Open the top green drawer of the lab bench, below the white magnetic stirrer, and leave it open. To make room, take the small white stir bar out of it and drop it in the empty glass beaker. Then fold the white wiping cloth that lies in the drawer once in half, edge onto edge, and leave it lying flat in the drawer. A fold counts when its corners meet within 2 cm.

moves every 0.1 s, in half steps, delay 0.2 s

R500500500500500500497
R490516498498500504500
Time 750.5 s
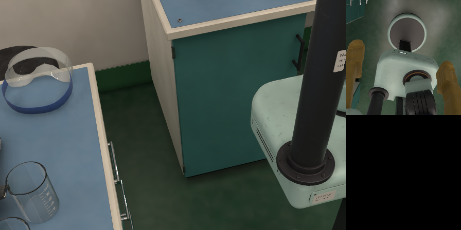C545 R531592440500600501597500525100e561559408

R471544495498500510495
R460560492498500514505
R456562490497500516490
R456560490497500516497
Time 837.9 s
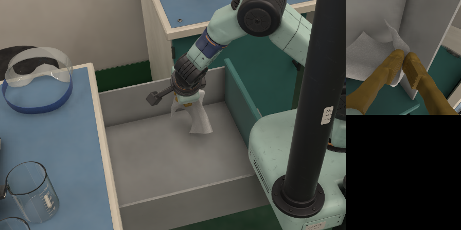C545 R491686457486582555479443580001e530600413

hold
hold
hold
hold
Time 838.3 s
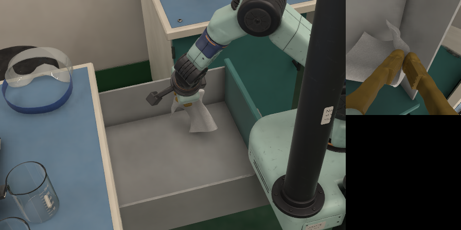C545 R491687457486582555479443580001e530600413

hold
hold
hold
hold
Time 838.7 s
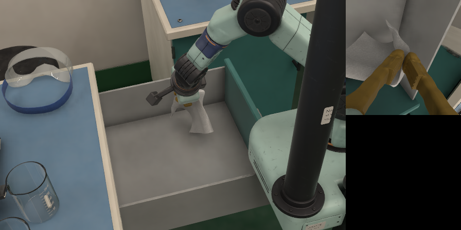C545 R491687457486582555479443580001e530600413

hold
hold
hold
hold
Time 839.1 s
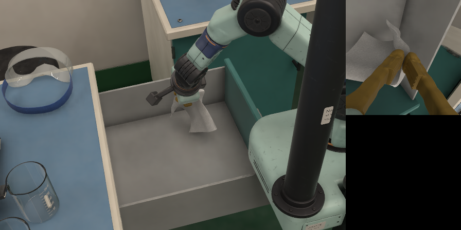C545 R491687457486582555479443580001e530600413

hold
hold
hold
hold
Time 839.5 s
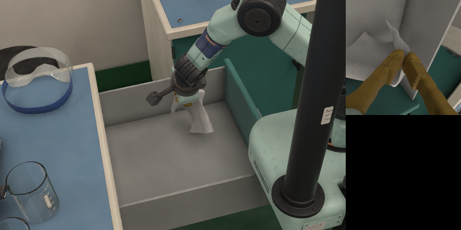C545 R491687457486582555479443580001e530600413

hold
hold
hold
R499500493495500497500
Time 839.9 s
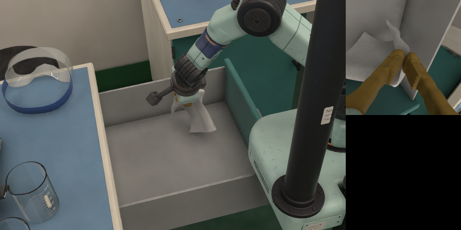C545 R491687457486582555479443580001e530600413

R497500488488500497500
R494498484486500498500
R494496484484500497500
R493498486484500497500
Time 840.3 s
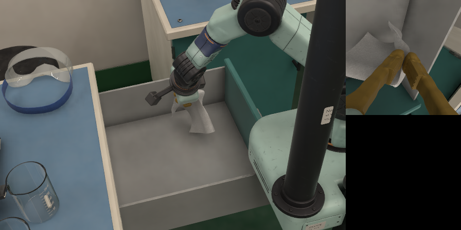C545 R491687456487585552479447582001e530600413

R493500486484500497500
R493502486484500497500
R494500484484500497500
R494500484484500497500
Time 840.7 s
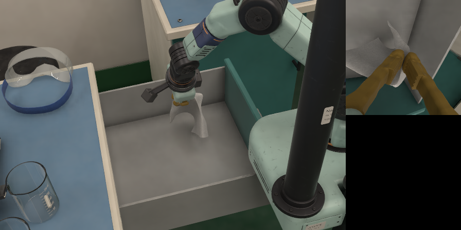C545 R490686453489590542478457587001e531599413

R493500483484500497500
R493502483484500497500
R493504483484500497500
R494504484484500497500
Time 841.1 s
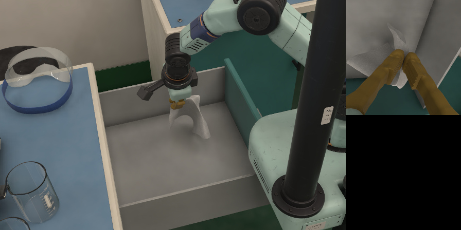C545 R488686449492595531477468592001e530600414

R494504484484500497500
R496506485484500497500
R498508486484500497500
R499510488484500497500
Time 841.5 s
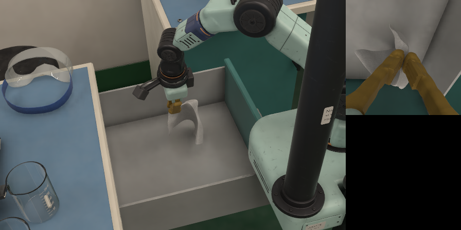C545 R487687446495598520476479595001e529603416

R500512491486500498500
R500514496487500498500
R501516503490500498500
R503516508494500499500
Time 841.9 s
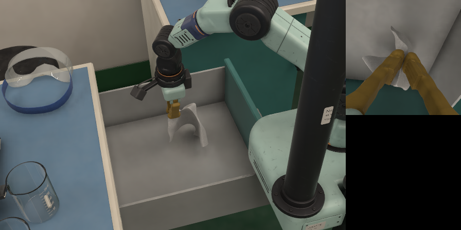C545 R486689443497600509476491597001e528606418

R505518509496500500500
R506518512496500500500
R504520511496500498500
R506520512496500498500
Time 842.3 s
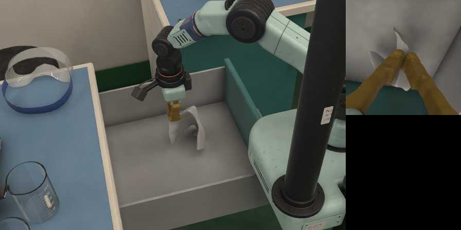C545 R487693444498600503476496597001e527609421

R507520512
R507520514497500501500
R507520514
R507522514
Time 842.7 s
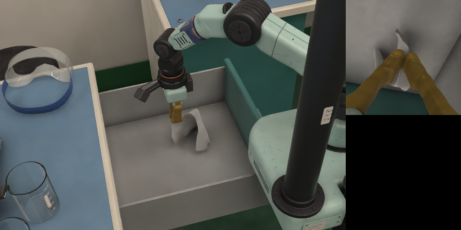C545 R488697447499600501476499597001e526613423

R507522514
R506520516
R506518516500500500500
R504512511
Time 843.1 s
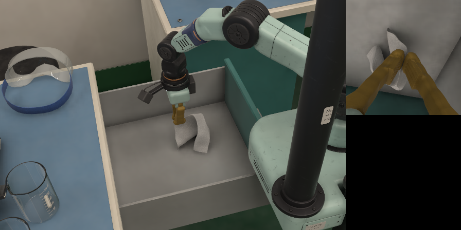C545 R489702450499600500475500597001e526616426

hold
hold
hold
hold
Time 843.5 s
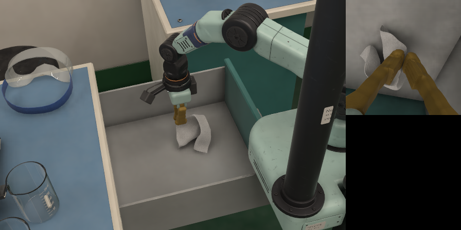C545 R490704452499600499475500597001e526618427

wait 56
R498486499
R497474496
R496466494
R497466492
R495466491
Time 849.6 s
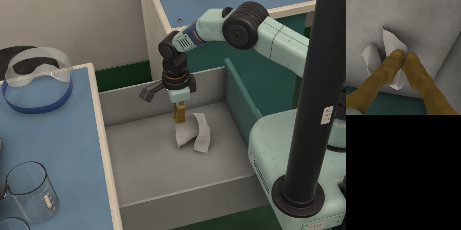C545 R490702452499600500475500597001e526617427

R496468489499498497500
R497470488
R499470484500500500500
R500474482
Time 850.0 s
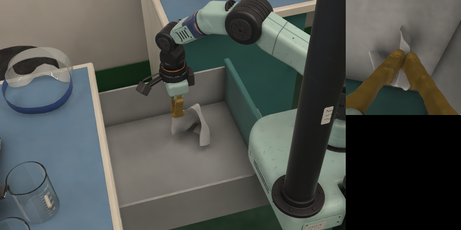C545 R489695450499600500475500597001e527613425

R499476479
R497478479
R497478479
R495480478
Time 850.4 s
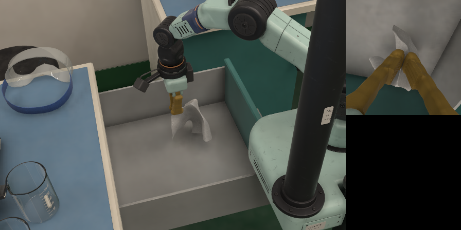C545 R488689446499600500475500597001e528608422

R494482475
R498488472
R499490471
R499494469
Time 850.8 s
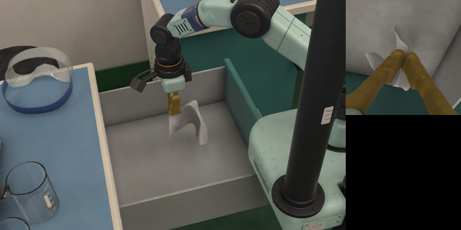C545 R487685441499600500475500597001e529605419

R498498468
R498500466
R498500466
R498500466
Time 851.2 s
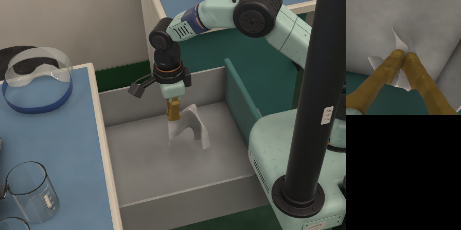C545 R487683435499600500475500597001e529602416

R498500466
R497498465
R497498465
R498500466
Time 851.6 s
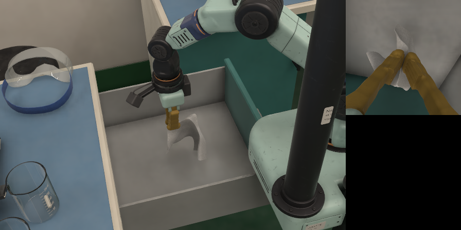C545 R487683428499600500475500597001e529601412

R499502469
R499502479
hold
hold
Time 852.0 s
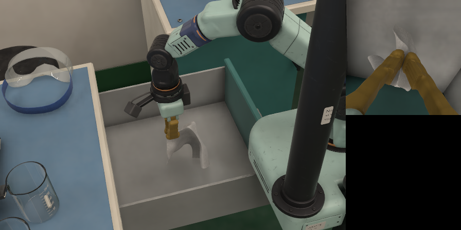C545 R486683420499600500475500597001e529600408

hold
hold
hold
hold
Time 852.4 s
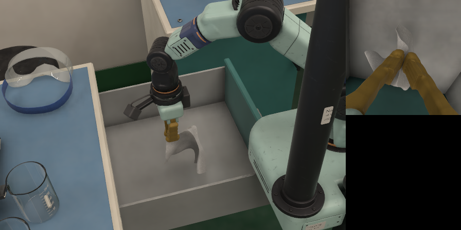C545 R486684419499600500475500597001e529600408

hold
hold
hold
hold
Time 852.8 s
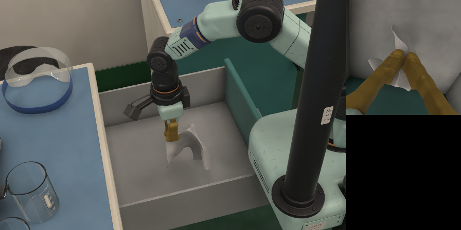C545 R486684419499600500475500597001e529600408

hold
hold
hold
hold
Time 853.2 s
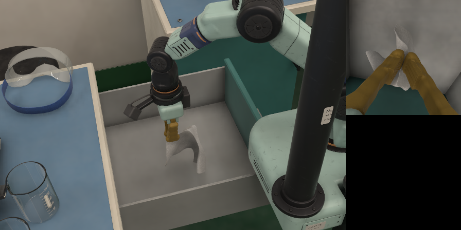C545 R486684419499600500475500597001e529600408

hold
hold
hold
hold
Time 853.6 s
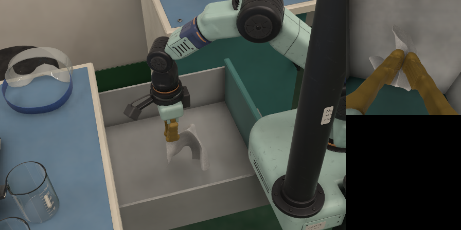C545 R486684419499600500475500597001e529600408

hold
hold
hold
hold
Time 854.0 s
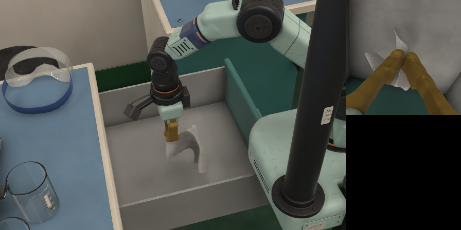C545 R486684419499600500475500597001e529600408

hold
hold
hold
hold
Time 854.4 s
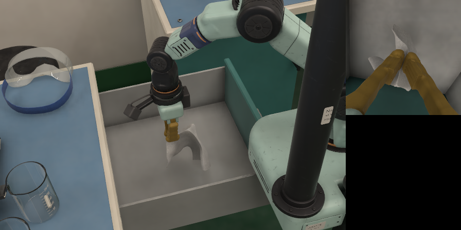C545 R486684419499600500475500597001e529600408

hold
hold
R502506501
R502514501
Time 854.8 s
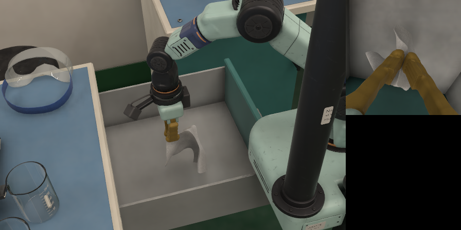C545 R486684419499600500475500597001e529600408

R501518503
R502518505
R501518507
R500516509
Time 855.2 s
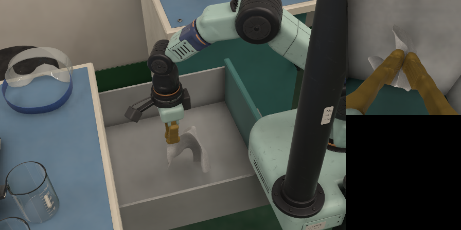C545 R486686420499600500475500597001e528601409

R500514513
R503512517
R504510520
R505508522
